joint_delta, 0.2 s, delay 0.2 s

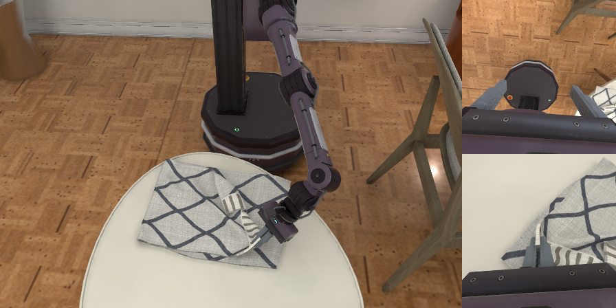R joints 40 71 -95 10 -70 10 -6, 53 -837 420, -57 -23 -79, -63 75 23, 3. L joints 169 -2 -124 90 -48 79 -172, 373 -49 873, 0 0 -100, 0 -100 0, 110. Torso joints 321. Camera 87 -1522 1489, -10 69 -71, 99 11 -3

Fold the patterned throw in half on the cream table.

R511421123494652765700498 L493505506509500488506500 T508
